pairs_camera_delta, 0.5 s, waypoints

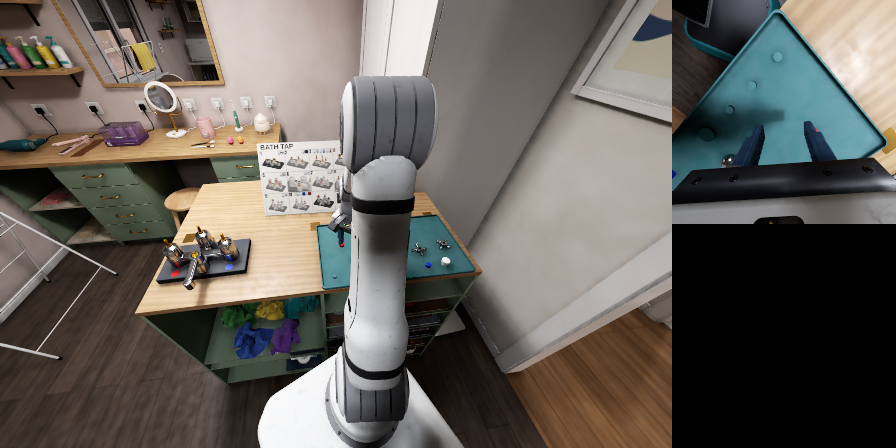R 44 69 778, -1 74 67, -85 -36 39, 51. Base. Head -31 43. Camera 657, 0 -74 -68

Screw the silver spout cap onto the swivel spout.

position x=+149 y=+9 z=+34 rotation rx=+0.2 ry=+16.0 rz=+14.3 | base forward=+0 left=+0 turn_left=+0.0 | head pan=+0.1 tilt=+0.0
